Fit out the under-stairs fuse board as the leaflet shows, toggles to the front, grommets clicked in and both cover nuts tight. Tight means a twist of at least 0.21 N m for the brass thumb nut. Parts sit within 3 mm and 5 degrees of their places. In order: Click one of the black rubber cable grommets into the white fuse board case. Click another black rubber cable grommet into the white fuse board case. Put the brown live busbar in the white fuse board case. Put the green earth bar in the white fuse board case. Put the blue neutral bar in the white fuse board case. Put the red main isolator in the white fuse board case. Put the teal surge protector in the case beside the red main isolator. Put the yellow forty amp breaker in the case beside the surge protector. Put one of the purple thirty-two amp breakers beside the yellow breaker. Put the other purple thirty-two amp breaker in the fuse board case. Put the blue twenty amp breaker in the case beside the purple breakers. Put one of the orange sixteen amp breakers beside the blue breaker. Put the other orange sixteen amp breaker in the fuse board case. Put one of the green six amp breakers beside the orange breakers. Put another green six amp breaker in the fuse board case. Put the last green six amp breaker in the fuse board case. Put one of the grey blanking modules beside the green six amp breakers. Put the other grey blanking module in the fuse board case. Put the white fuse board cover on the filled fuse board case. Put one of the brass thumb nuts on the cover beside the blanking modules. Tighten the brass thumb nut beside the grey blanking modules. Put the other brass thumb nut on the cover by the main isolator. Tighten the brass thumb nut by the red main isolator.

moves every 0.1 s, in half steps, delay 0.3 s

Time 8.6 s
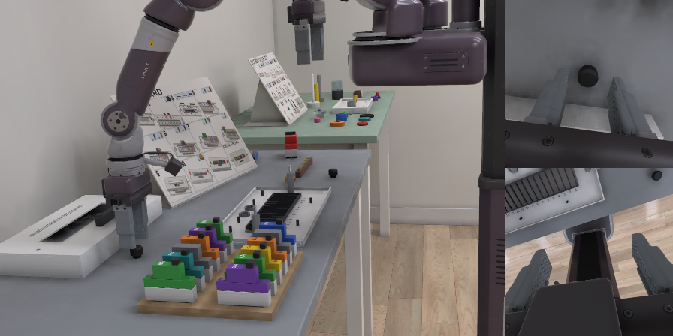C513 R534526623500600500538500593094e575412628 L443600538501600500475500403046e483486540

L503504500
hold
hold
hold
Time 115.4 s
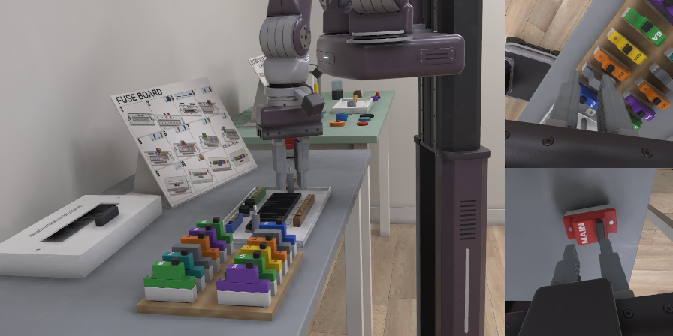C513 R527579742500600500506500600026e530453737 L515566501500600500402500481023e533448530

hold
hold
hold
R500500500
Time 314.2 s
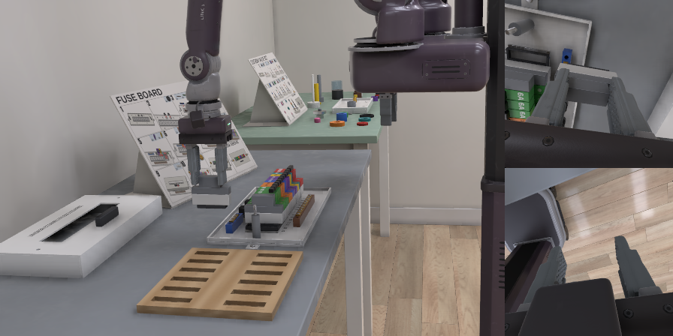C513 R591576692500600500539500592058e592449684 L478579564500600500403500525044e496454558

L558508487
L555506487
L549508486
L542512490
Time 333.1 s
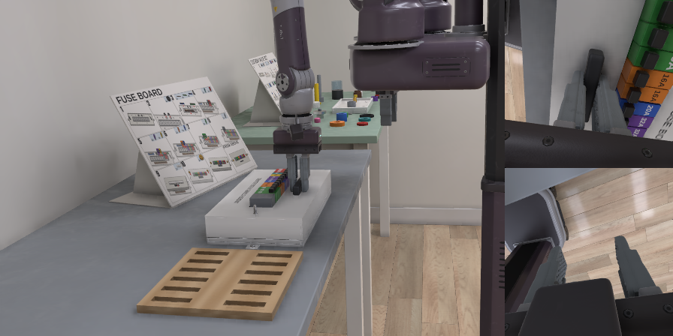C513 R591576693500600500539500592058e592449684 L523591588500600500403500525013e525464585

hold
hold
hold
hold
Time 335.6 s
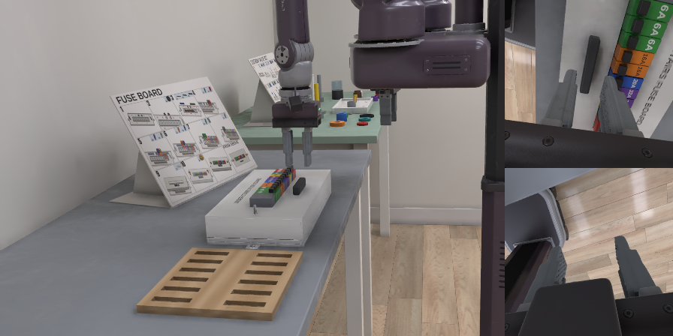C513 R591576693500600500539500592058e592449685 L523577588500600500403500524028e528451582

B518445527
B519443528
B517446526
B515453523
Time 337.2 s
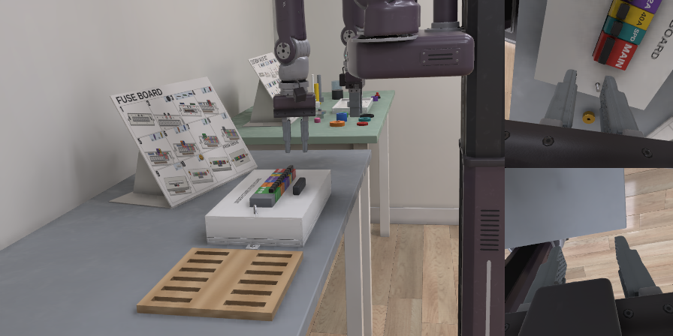C513 R576576738500600499525501597058e578449729 L524577624500600500401500510028e530451618

hold
hold
hold
hold
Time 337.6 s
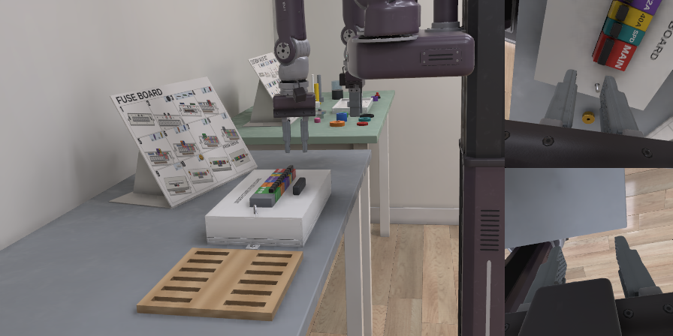C513 R576576737500600500525500597058e578449729 L524577624500600500400500510028e530451618

hold
hold
hold
hold
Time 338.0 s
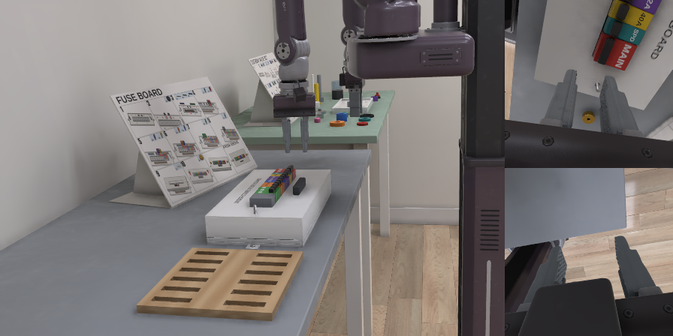C513 R576576737500600500525500597058e578449729 L524577624500600500401500510028e530451618

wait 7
R496500498500500500490 L503500500500498500519
R489500499 L501500504
R477502501 L499500508500496500500
R466504503 L499500514500492500500
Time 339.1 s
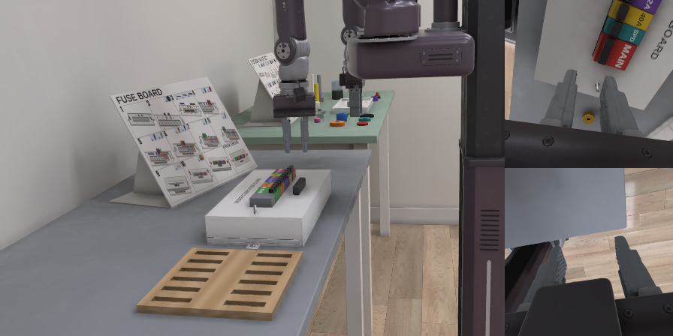C513 R576576737500600500525500597058e578449729 L524577624500600500401500510028e530451618

R453504507 L500502518500488500500
R441506506500502500500 L499502523500484500500
R434506507 L498504528500482500500
R430504505 L496502532501482502500
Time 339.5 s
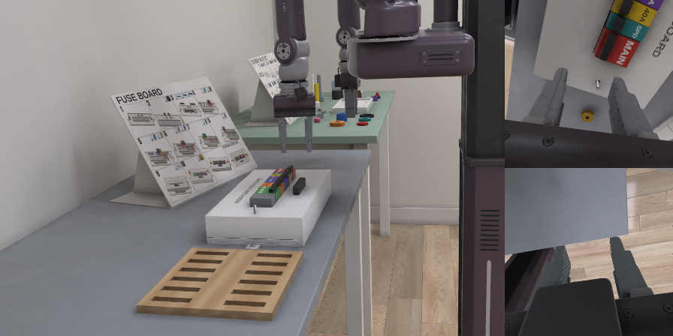C513 R571577738500600499525501597048e574450730 L524578626500600500400500506047e529451620

R433504506 L497502530501484502500
R440504505 L498502525502486499500
R452506503501502502500 L499502523502488499500
R463504500 L499500517501490502500
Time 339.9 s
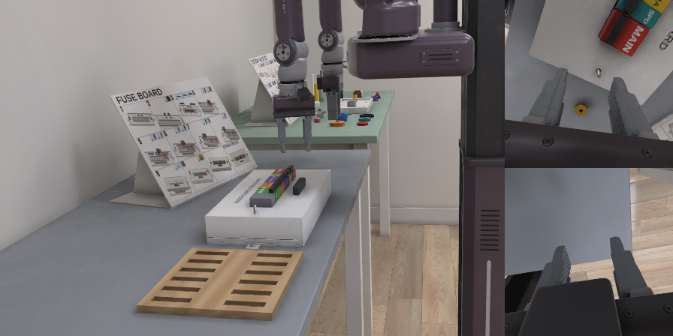C513 R556578740501600499526501597048e558452733 L523579633499600500400499493047e528452628

R469502501500500503500 L501498513500490500500
R472500501 L501498513500492500500
R472502501 L501500513500492500500
R460504506e484512490 L497500518501490502500
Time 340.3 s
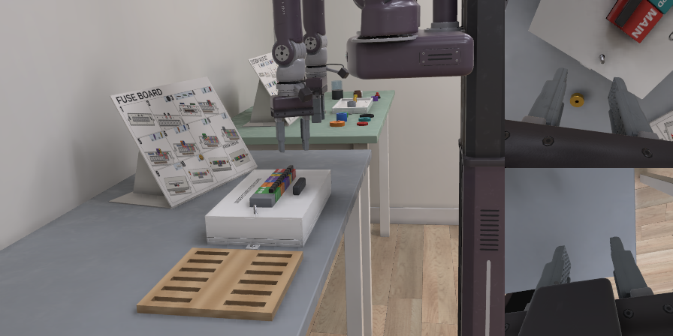C513 R547579741501600500527500596048e552453732 L523579637500600500401500485047e529453630

R444508506 L497502524503486500500
R430504508497502503500 L497500530500484500500
R426506507 L498500531500482500500
R426506509 L499502530502480499500
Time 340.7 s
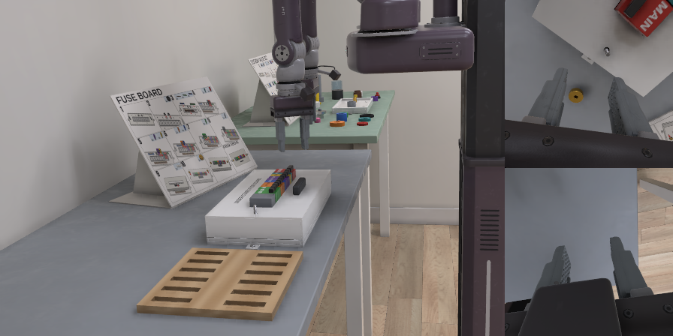C513 R538581742501600501527499596048e545455731 L523580641499600500403499477047e528453634

R426506507 L498502531502480499500
R429504507501502502500 L499506530500482500500
R429504507 L498510528498482501500e509516516
R429506507 L497514530498482501500
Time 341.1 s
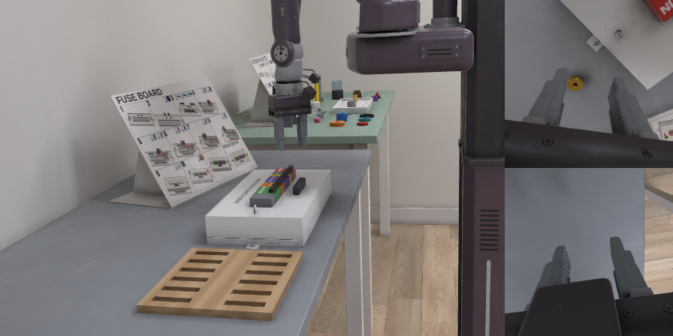C513 R524582744500600499527501596048e540459728 L522580647500600500406500465047e527453639

R427506505 L496520525500482503500
R426504507 L499526523501482502500
R429506504501502502500 L500534518500482500500
R426506504 L499536517500484500500
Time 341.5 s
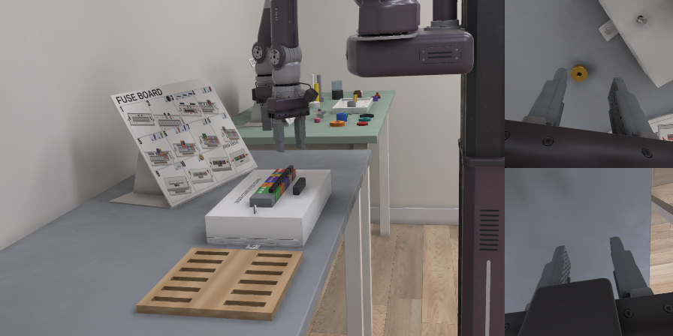C513 R509584746501600499528501596048e534465724 L521583653501600500412500453047e528456643

R427508508 L501538513501488502500
R434520507 L502540509501492502500
R446538505 L503540503
R464552502500502503500 L500538500
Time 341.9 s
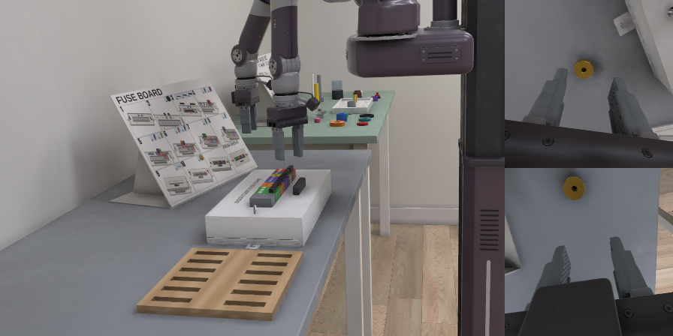C513 R493586747501600500529500596048e528474720 L521589658500600499418500442047e528464646

R486560499 L499534498
R497554497501500502500 L500530497
R502544496 L502524499
R503530497 L502516499
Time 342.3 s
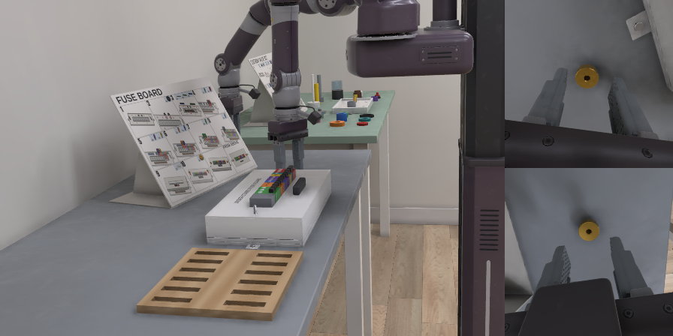C513 R481593749500600499530501596048e526492718 L521598660500600499421499439047e528472648

R502518499 L503510497
R502510499
L502500499
hold
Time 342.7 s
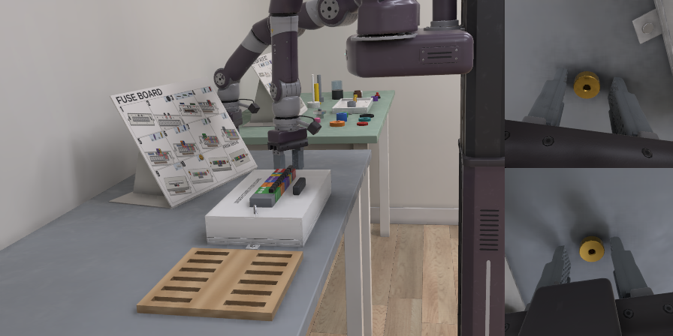C513 R481603749500600499530500596048e528506716 L521604660500600499420500439047e528478649

R503496497
hold
L500498497500498500460
L502498499500498500460
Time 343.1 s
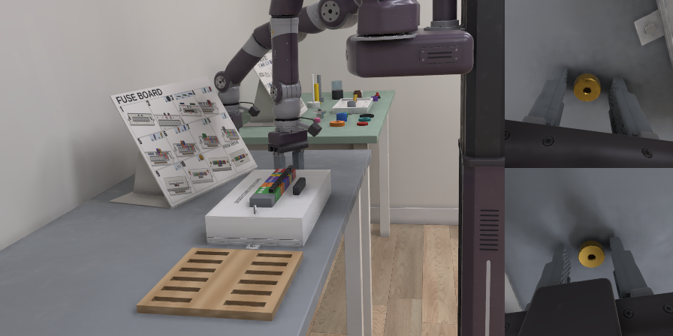C513 R481604749500600500530500596048e528508716 L521605660500600500420500439047e528478649

L503498500500500500466
hold
hold
hold
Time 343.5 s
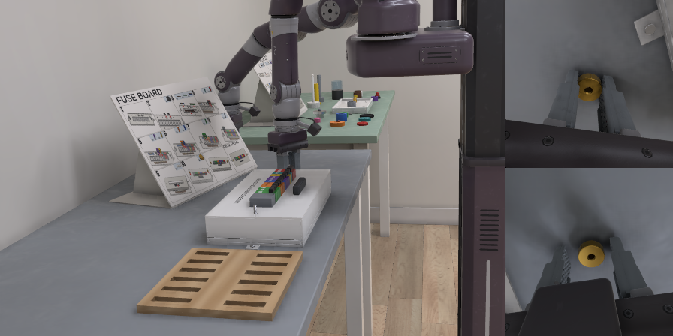C513 R481604749500600500530500596048e528507716 L521604660500600499421500439025e528478649

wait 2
L502496499
L503490500501498502500
L502482499501494502500
L503474497500492500500
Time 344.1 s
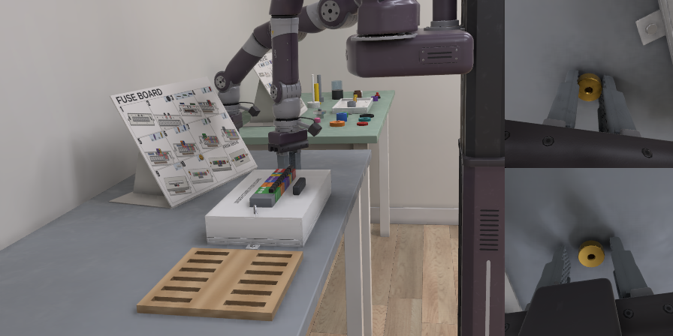C513 R481604749500600500530500596048e528507716 L521604660500600499421500439025e528478649

L502466496500492500500
L500458497500490500500
L500452497500488500500
L500448497500486500500
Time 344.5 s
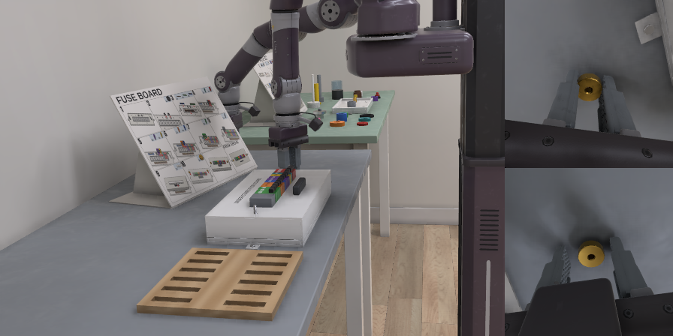C513 R481604749500600500530500596048e528507716 L521600660499600500423500436025e528475649

L498452489500482500500
L494456478500478500500
L489468467499478498500
L484478458499478498500
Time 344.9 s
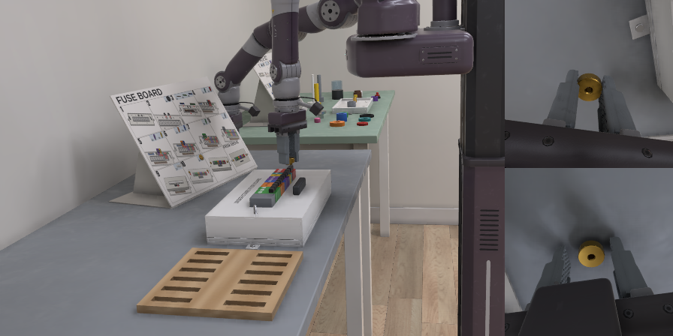C513 R481604749500600500530500596048e528507716 L521591660499600500430500429025e529466647

L483488451500476500500
L482490449500476500500
L482492449500478500500
L483490451500478500500
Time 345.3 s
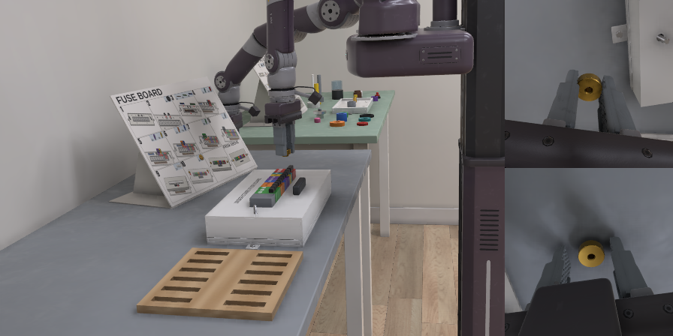C513 R481604749500600500530500596048e528507716 L517584652500600500445500417025e525458641

L482492449500476500500
L481492451500476500500
L483492451500474500500
L488494450500472500500
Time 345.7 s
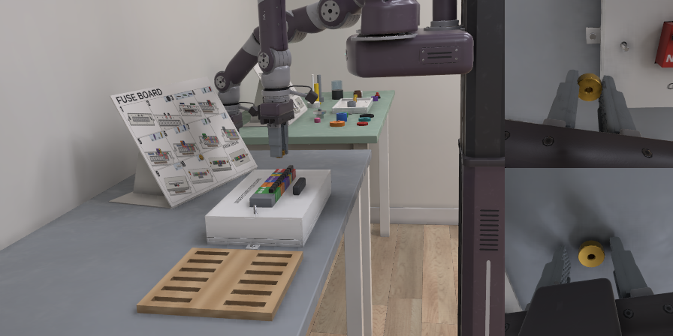C513 R481604749500600500530500596048e528507716 L514583643500600500457500410025e520457637

L486496448500472500500
L488496447500470500500
L488496450500468500500
L489496448498468501500
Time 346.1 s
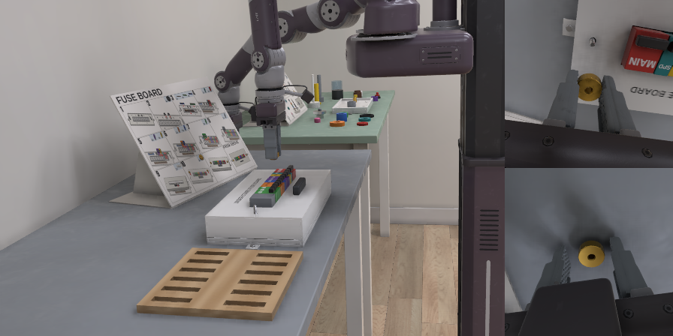C513 R481604749500600500530500596048e528507716 L510582632500600500476500403025e515455630

L489498448498468501500
L489498451500466500500
L490498453500466500500
L491498450500468500500
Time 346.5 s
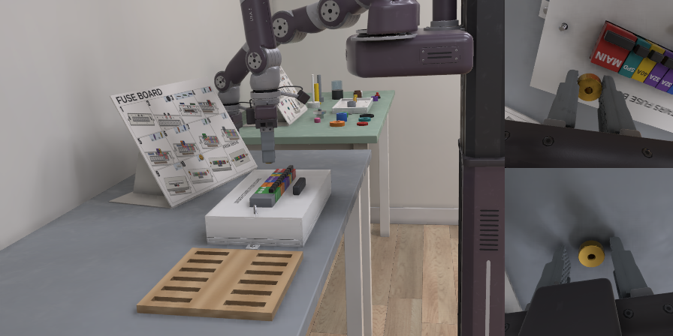C513 R481604749500600500530500596048e528507716 L507582620500600500502500400025e508454620

L489498448500468500500
L488498450498466501500
L488496450498466501500
L488496450500468500500
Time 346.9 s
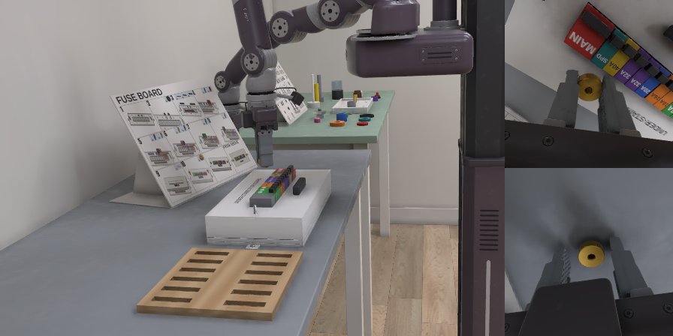C513 R481604749500600500530500596048e528507716 L505582612500600501523501403025e504454613

L489498448500468500500
L489498448498468501500
L489498445498466501500
L491496447499466498500
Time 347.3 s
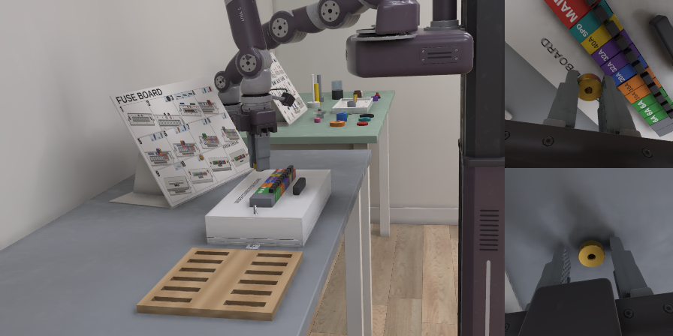C513 R481604749500600500530500596048e528507716 L502581600500600501548501412025e499454600

L489496448499466498500
L486498451500468500500
L486498451498468501500
L491496450498468501500
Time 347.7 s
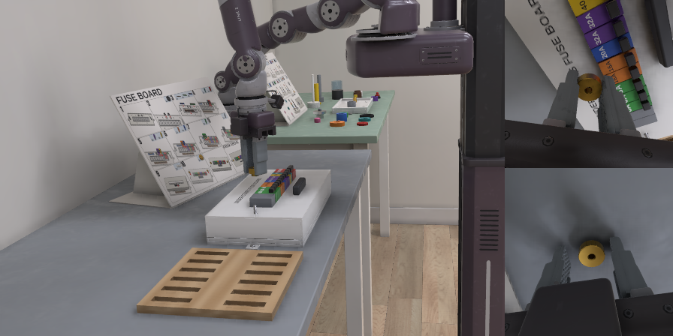C513 R481604749500600500530500596048e528507716 L499581590500600500566500425025e497454591

L493494450500468500500
L495496449500468500500
L498494446500470500500
L501494446500470500500
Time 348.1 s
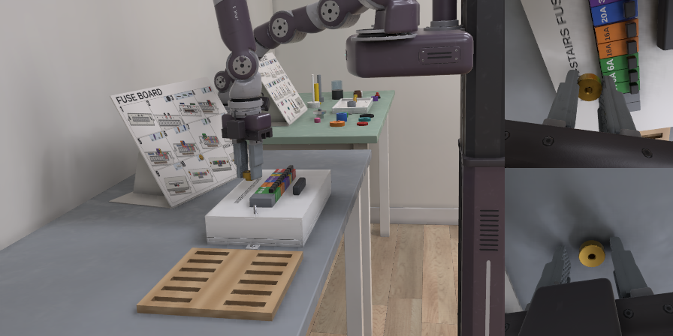C513 R481604749500600500530500596048e528507716 L497581580500600500582500443025e497454581

L505494448498470501500
L506496449498472501500
L509494450500474500500
L509494450499474498500
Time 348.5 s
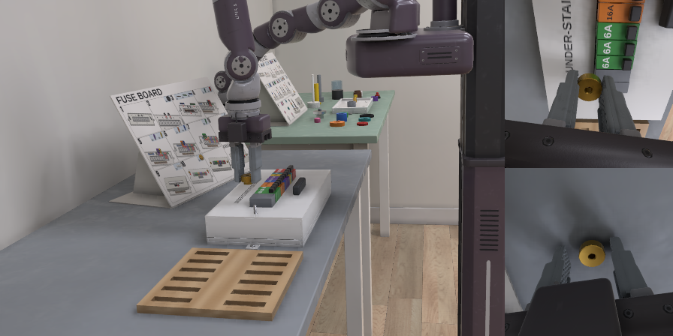C513 R481604749500600500530500596048e528507716 L496580567500600501594501465025e499453567

L509494452499476498500
L510494457500478500500
L509494465498480501500
L507496472498484501500
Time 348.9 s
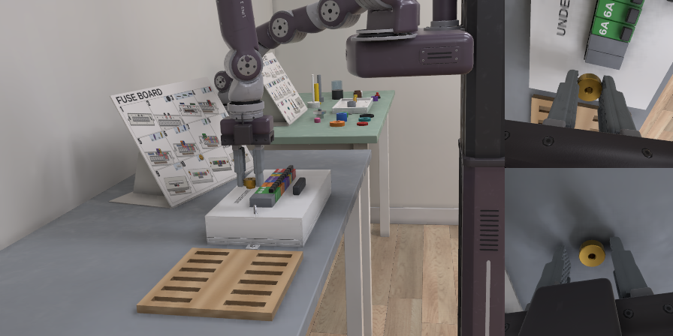C513 R481604749500600500530500596048e528507716 L498579558500600500598500482025e501452559

L503496482500492500500
L505498490500496500500
L502498496
L502498499500498500500
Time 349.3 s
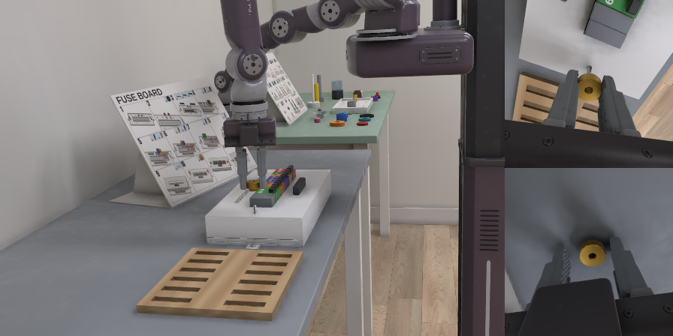C513 R481604749500600500530500596048e528507716 L499579551499600500600501495025e503452553

hold
hold
hold
hold
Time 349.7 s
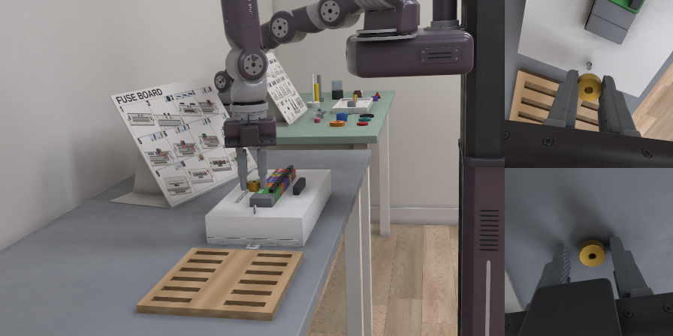C513 R481604749500600500530500596048e528507716 L499579550500600500600500496025e504452552

hold
L503498503
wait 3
L502500499
L502504499
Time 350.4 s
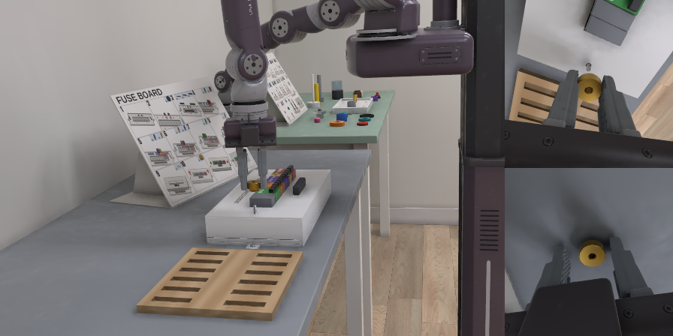C513 R481604749500600500530500596048e528507716 L499579550500600500600500496025e504452552

L501508502
L501510502
L501510502
L501510502
L503510500
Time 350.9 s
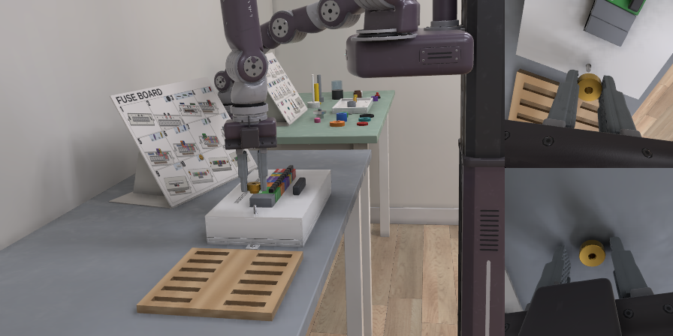C513 R481604749500600500530500596048e528507716 L499580550500600500600500496025e503453552

L503508500
L502508499
L502510499
L502508499
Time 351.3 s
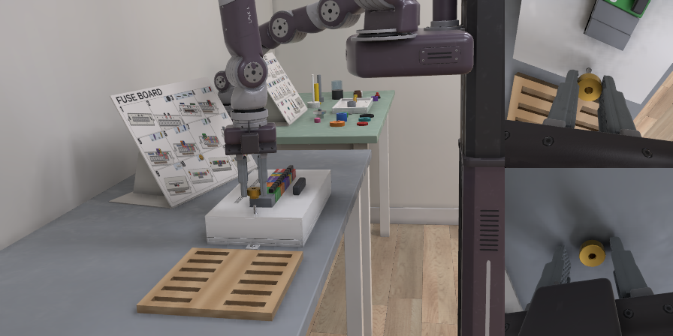C513 R481604749500600500530500596048e528507716 L499582551500600500600500496025e502455552

L503504500
L501502502
hold
L502500499
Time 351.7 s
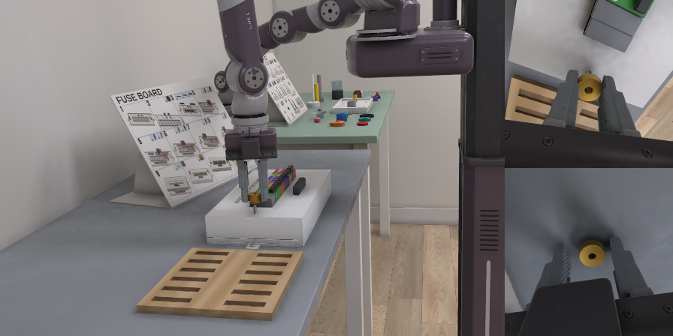C513 R481604749500600500530500596048e528507716 L499585550500600500600500496025e502458551

L502502499
hold
L502502499
L502502499
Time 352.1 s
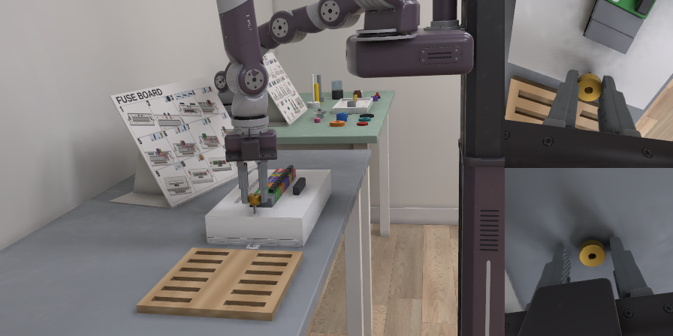C513 R481604749500600500530500596048e528507716 L499585550500600500600500496025e501458551

L503498500
hold
hold
hold
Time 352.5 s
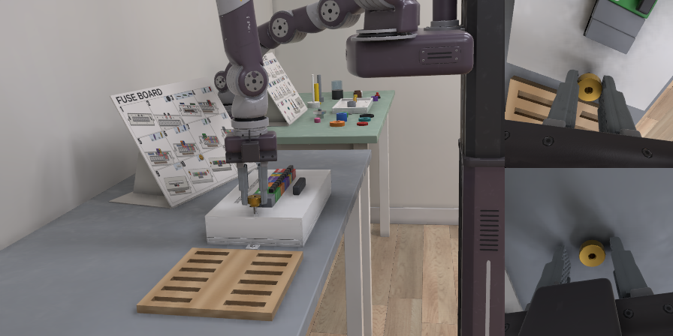C513 R481604749500600500530500596048e528507716 L499586550500600500600500496025e501459551

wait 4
L502500499
hold
L502502499
L502502499500506500500
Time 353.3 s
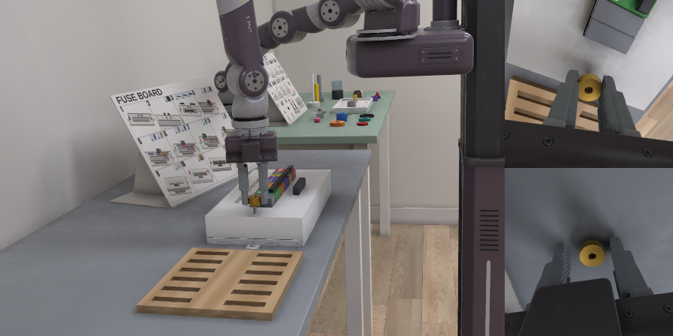C513 R481604749500600500530500596048e528507716 L499586550500600500600500496025e501459551

L502500499500514500500
L502500499500528500500
L502500499500544500500
L502502499500556500500
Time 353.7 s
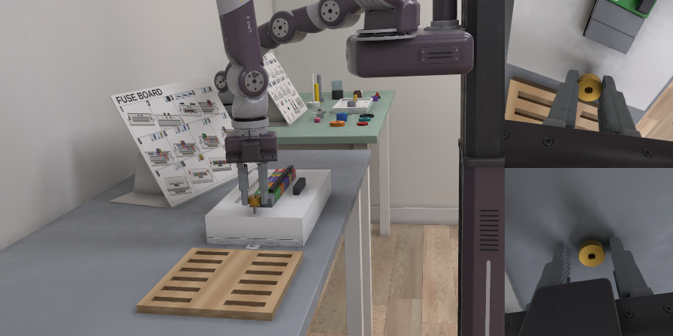C513 R481604749500600500530500596048e528507716 L499586550500600500600500493025e501459551

L502500499498564501500
L502500499498570501500
L502500499500570500500
L502500499499570498500
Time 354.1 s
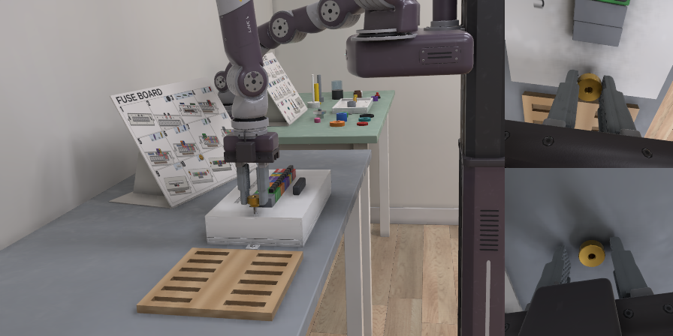C513 R481604749500600500530500596048e528507716 L499586551500600501594500466025e501459551

L502500499500570500500
L502500499500570500500
L503500497500572500500
L502500499498570501500
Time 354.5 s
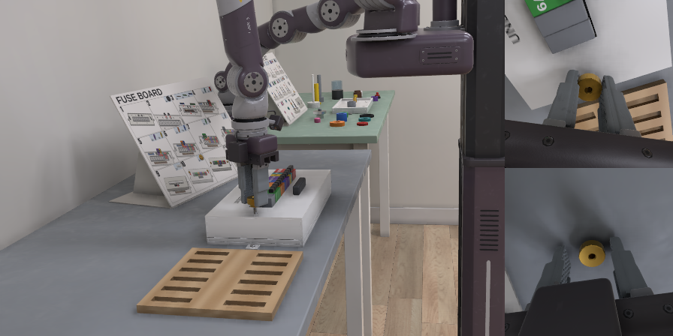C513 R481604749500600500530500596048e528507716 L499586551500600500560500420025e502459551

L502500499498572501500
L502500499500572500500
L502500499500572500500
L502502499498572501500
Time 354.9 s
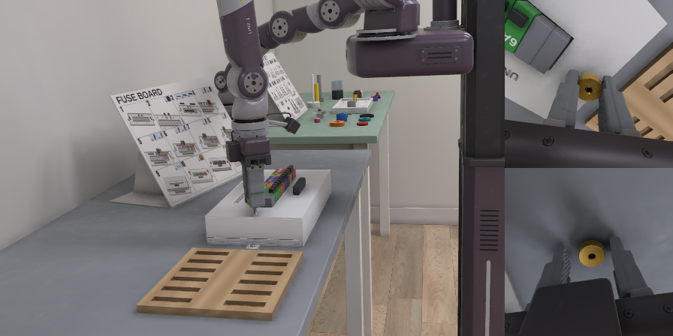C513 R481604749500600500530500596048e528507716 L499587551500600500520500402025e502460551

L502500499498570501500
L502500499500570500500
L502500499500570500500
L502502499500570500500
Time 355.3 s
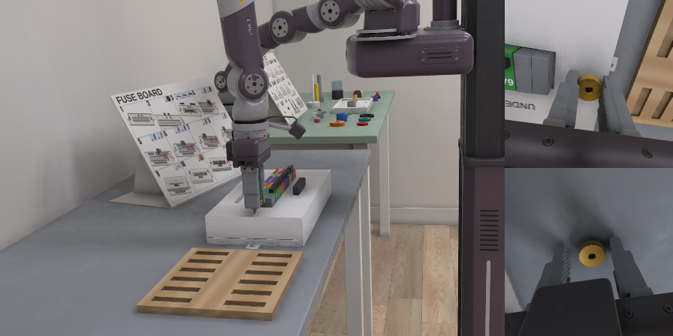C513 R481604749500600500530500596048e528507716 L499587551499600500467500405025e502460551

L502500499498572501500
L502500499498572501500
L502500499500572500500
L502502499500570500500
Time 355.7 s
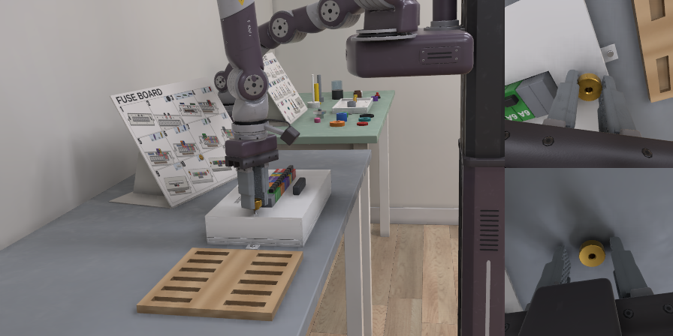C513 R481604749500600500530500596048e528507716 L499588551500600501425500434025e502461551

L503502500498570501500
L502500499498570501500
L502500499500570500500
L502500499500572500500
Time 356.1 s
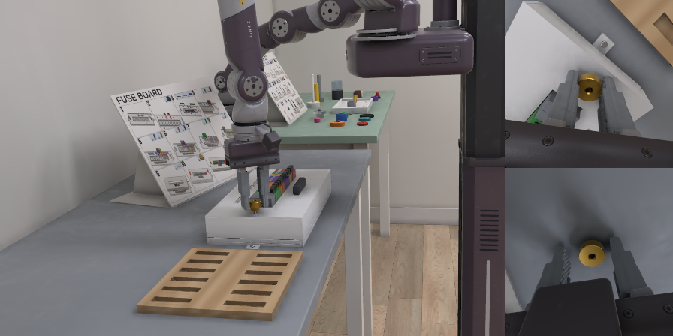C513 R481604749500600500530500596048e528507716 L499588550500600500401500486025e503461552

L502500499500572500500
L502500499500574500500
L502500499498576501500
L502502499498560501500
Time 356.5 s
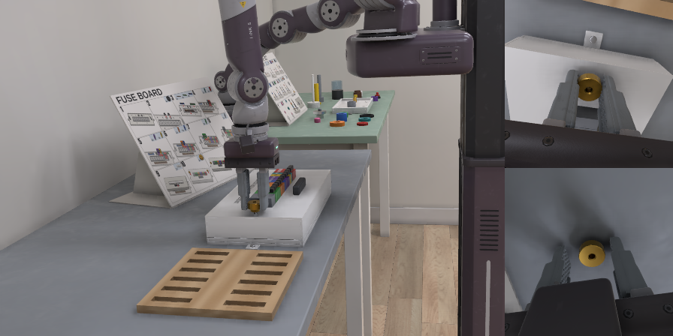C513 R481604749500600500530500596048e528507716 L499589551500600500407500538025e504462552

L503502497500536500500
L503502497500516500500
hold
hold
